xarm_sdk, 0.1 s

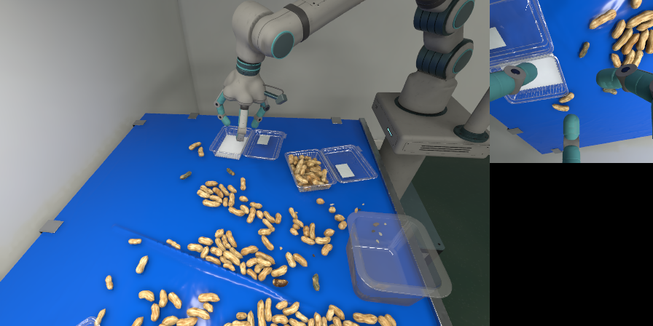R 662 312 979, 19 -6 -98, 76 64 11, 74, tips 0 -55 179, 37 21 174, -37 21 174. Camera 541 916 1384, 14 -73 -67, -99 -14 -5
arm.set_servo_cartesian([662.4, 311.9, 979.4, 173.7, 9.3, 128.9])
arm.set_gripper_position(340)
arm.move_thumb(0.0, -54.7, 178.8)
arm.move_index(37.0, 21.3, 174.3)
arm.move_middle(-37.0, 21.3, 174.3)

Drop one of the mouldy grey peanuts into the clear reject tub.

arm.set_servo_cartesian([675.2, 316.9, 939.3, 171.2, 9.7, 121.8])
arm.set_gripper_position(247)
arm.move_thumb(0.0, -42.7, 174.3)
arm.move_index(27.2, 15.9, 160.7)
arm.move_middle(-27.2, 15.4, 160.7)
